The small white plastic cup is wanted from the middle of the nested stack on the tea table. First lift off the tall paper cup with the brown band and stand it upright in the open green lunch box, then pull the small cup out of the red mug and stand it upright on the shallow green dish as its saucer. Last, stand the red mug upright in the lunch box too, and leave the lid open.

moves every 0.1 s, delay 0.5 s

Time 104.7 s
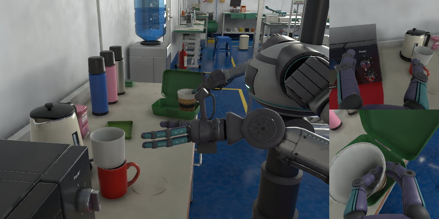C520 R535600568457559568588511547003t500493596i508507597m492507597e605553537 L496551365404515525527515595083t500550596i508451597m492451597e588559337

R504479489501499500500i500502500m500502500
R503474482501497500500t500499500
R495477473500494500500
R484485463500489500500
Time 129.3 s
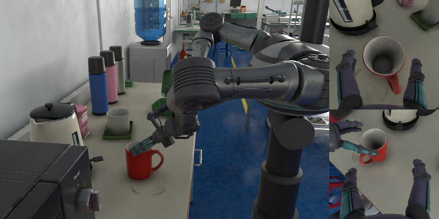C520 R498589466440568459444501583083t500450596i508549597m492550597e543524521 L486597442432562540551500586083t500550596i508451597m492451597e514534383

R483499468504505495500e479490457 L504487480500501500500
R485499472503504496500 L502494490
R490499481502503497500
R495499490 L500499500
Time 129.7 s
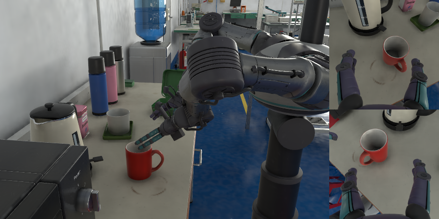C520 R497589465440569459445501583083t500450596i508549597m492550597e542523519 L491584427433561542553500585083t500550596i508451597m492451597e521523365

hold
hold
hold
hold
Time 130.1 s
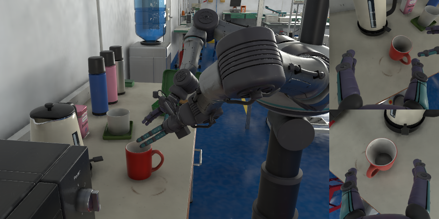C520 R491589453442574466450500587083t500450596i508549597m492550597e534519504 L493578417434561544555500584083t500550596i508451597m492451597e530519354

hold
L500500501
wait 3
R497505498
R494511497
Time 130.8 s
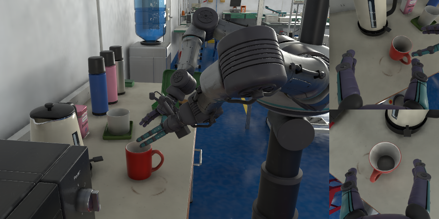C520 R490589450443575468451500587083t500450596i508549597m492550597e533518500 L493578417434561543555500584083t500550596i508451597m492451597e530519354

R491516495
R489520493
R488522493
R488521493
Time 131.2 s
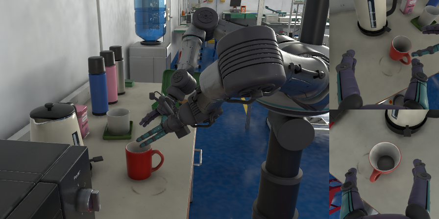C520 R489590450443575468451500587083t500450596i508549597m492550597e532519500 L493578417434561543555500584083t500550596i508451597m492451597e530519354

R490517495
R493511496500501500500
R497506498
hold
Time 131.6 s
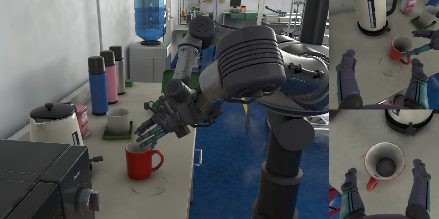C520 R485597448443575468451500587083t500450596i508549597m492550597e530525497 L493578417434561543555500584083t500550596i508451597m492451597e530519354

hold
hold
Rt500503500i500497500m500496500
R500500500t500505500i500495500m500494500
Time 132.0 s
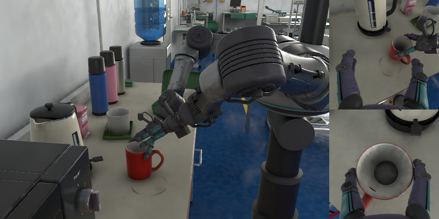C520 R481604446443575468452500588083t500450596i508549597m492550597e528532492 L493578417434561543555500584083t500550596i508451597m492451597e530519354

hold
Rt500504500i500496500m500495500
Rt500504500i500496500m500495500
Rt500501500i500498500m500495500
R501500500t500505501i500496501m500495501
Rt500516502i500488502m500487502
Rt500528501i500480502m500479502
Rt500528501i500478502m500477502
Rt500529499i500477501m500475500
Rt500528499
R500498501
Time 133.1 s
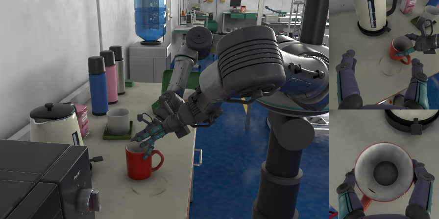C520 R481604446442575468452500588075t500456596i508543597m492542596e528533492 L493578417434561543555500584083t500550596i508451597m492451597e530519354

R500491502
R501481505500501500500
R503469514500503500500
R505461524500505500500
R506460533500507500500
R507465539500508500500
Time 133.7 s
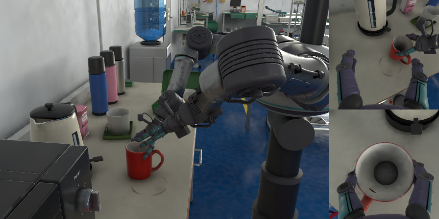C520 R481603446443576468452500588072t500458596i508542597m492542597e528531492 L493578417434561543555500584083t500550596i508451597m492451597e530519354

R508474544500510500500
R509482548500512500500
R509490551500513500500
R509495552500514500500
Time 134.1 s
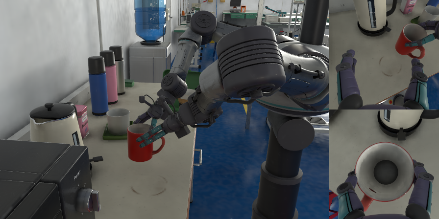C520 R482590454441575472457500590072t500458596i508542597m492542597e531521497 L493578417434561543555500584083t500550596i508451597m492451597e530519354

R509498553500514500500
R510499553501513500500
R510499552501512500500
R509499552500512500500
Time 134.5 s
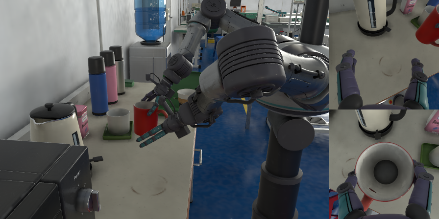C520 R486580474437575481472500596072t500458596i508542597m492542597e540510508 L493578417434561543555500584083t500550596i508451597m492451597e530519354

R509499552500513500500
R509499552500513500500
R509499552500513500500
R509499552500513500500
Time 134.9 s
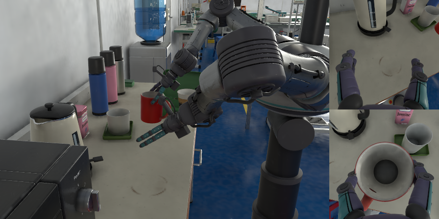C520 R490580498434575495492500600072t500458596i508542597m492542597e550509521 L493578417434561543555500584083t500550596i508451597m492451597e530519354

R509499552500512500500
R509499552501512500500
R509499552501513500500
R509499552500513500500
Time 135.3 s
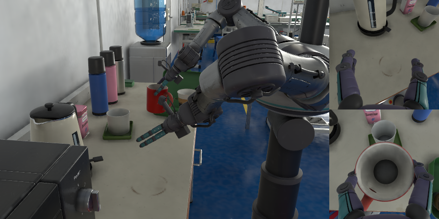C520 R494580521435575507511500599072t500458596i508542597m492542597e560509528 L493578417434561543555500584083t500550596i508451597m492451597e530519354

R509502552500514500500
R509507551500514500500
R508514547500511500500
R507519540501509500500
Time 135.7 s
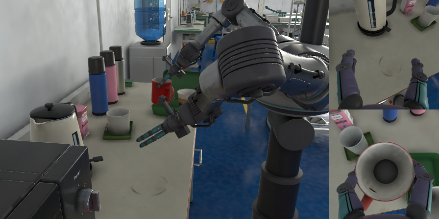C520 R498580544437575519530500596072t500458596i508542597m492542597e565509530 L493578417434561543555500584083t500550596i508451597m492451597e530519354

R506518529501506500500
R504513518500504500500
R502507508
hold
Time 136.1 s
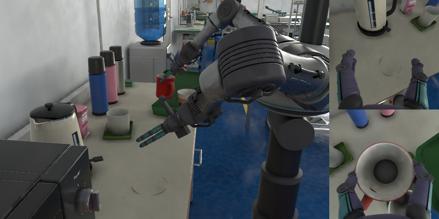C520 R502582567442575531548501588072t500458596i508542597m492542597e561511530 L493578417434561543555500584083t500550596i508451597m492451597e530519354

hold
hold
hold
R500504499
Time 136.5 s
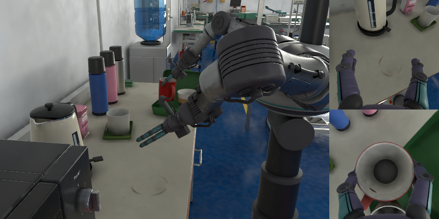C520 R504590578445575536555500583072t500458596i508542597m492542597e557521532 L493578417434561543555500584083t500550596i508451597m492451597e530519354

R500511499
R501517499
R501520498
R501519499
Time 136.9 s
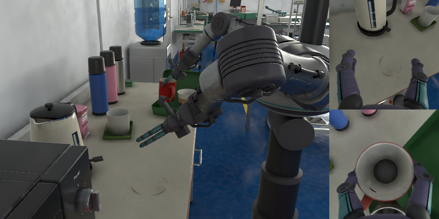C520 R504590579445575536555500583072t500458596i508542597m492542597e556522532 L493578417434561543555500584083t500550596i508451597m492451597e530519354

R501516499
R501511499
R501507499
R500503500
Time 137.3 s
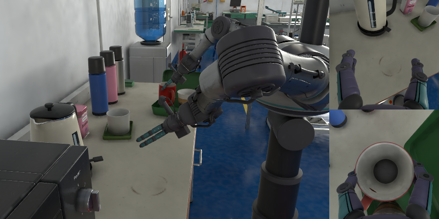C520 R504596578445575536555500583072t500458596i508542597m492542597e557525533 L493578417434561543555500584083t500550596i508451597m492451597e530519354

hold
hold
hold
Rt500514501i500488501m500487501
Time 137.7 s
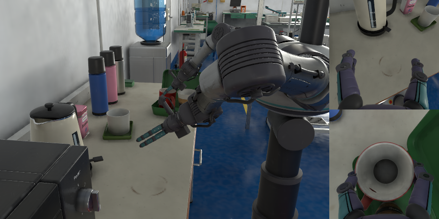C520 R504602578445575536555500583072t500458596i508542597m492542597e558532535 L493578417434561543555500584083t500550596i508451597m492451597e530519354

Rt500501500i500500501m500500501
Rt500499500i500501500m500501500
hold
Rt500500501i500500501m500501500
Rt500500501
Rt500496500i500504500m500504500
Rt500494500m500505500
hold
